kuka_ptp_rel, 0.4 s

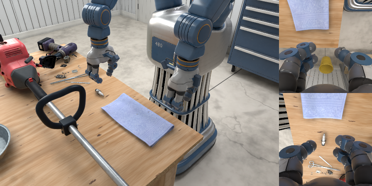R joints -31 73 -25 68 7 49 14, 562 32 124, 0 1 -100, 100 5 0, 34, tips 0 -29 116, 15 28 118, -16 27 118. L joints 25 42 6 94 -35 42 8, 487 349 147, 1 0 -100, -100 -5 -1, 34, tips 0 29 116, 15 -27 118, -15 -27 118. Torso joints 182. Camera 939 651 556, -54 -60 -59, -74 67 1

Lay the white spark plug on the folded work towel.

R: PTP_REL {A1 0.39, A2 -0.72, A3 -0.14, A4 0.65, A5 -0.24, A6 0.26, A7 -0.60}
R: GRIP(34.2)
L: PTP_REL {A1 2.17, A2 -5.10, A3 0.03, A4 5.01, A5 0.50, A6 -0.71, A7 -2.07}
L: GRIP(34.3)
